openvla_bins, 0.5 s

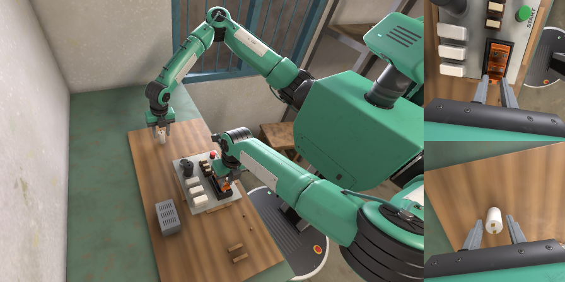R -218 -30 924, -11 69 71, 91 -21 35, 45. L 48 145 746, -10 69 72, 91 -22 34, 23. Base. Camera 725, 11 -69 -71

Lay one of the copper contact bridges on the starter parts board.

130 116 114 128 128 128 122 129 121 120 128 128 128 41 128 128 128
